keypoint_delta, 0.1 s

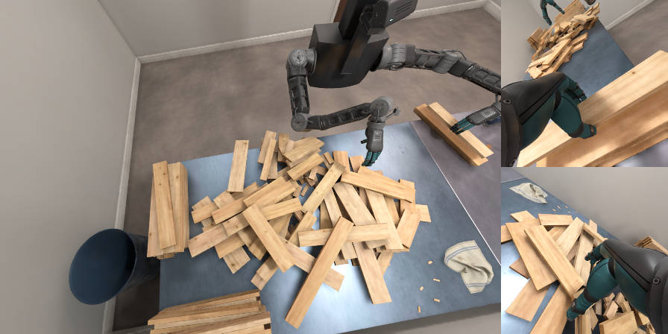R 498 789 398, 0 100 0, 1 0 -100, 96, tips 15 -12 123, 21 106 124, 4 106 125, -13 107 122. L 1089 893 594, -1 100 0, 92 1 39, 51, tips 15 -13 125, 21 -79 125, 4 -79 125, -13 -79 121. Base. Camera 1809, -5 92 39, 100 6 0

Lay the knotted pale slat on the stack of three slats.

R500500500500500500500500500 L519531519487499495515500507t500469493i499518497m500510498r500504499 B500500500
